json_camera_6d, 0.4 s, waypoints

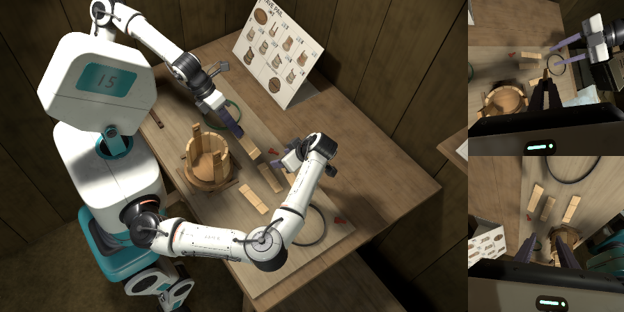R 150 8 1277, -29 12 95, -73 61 -30, 51. L 10 -73 1224, 52 64 57, 43 38 -82, 11. Base. Camera 1299, 0 -56 -83
{"right": {"position": [0.150, 0.008, 1.277], "rotation": [0.613, 0.785, 0.094, -0.733, 0.609, -0.302], "gripper": 0.051}, "left": {"position": [0.010, -0.073, 1.224], "rotation": [0.738, -0.671, 0.075, 0.427, 0.378, -0.821], "gripper": 0.011}, "base": [0.000, 0.000, 0.000]}

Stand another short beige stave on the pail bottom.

{"right": {"position": [0.181, 0.042, 1.353], "rotation": [0.536, 0.819, -0.202, -0.828, 0.466, -0.312], "gripper": 0.045}, "left": {"position": [-0.032, -0.023, 1.247], "rotation": [0.873, -0.487, 0.034, 0.360, 0.596, -0.718], "gripper": 0.000}, "base": [0.000, 0.000, 0.000]}
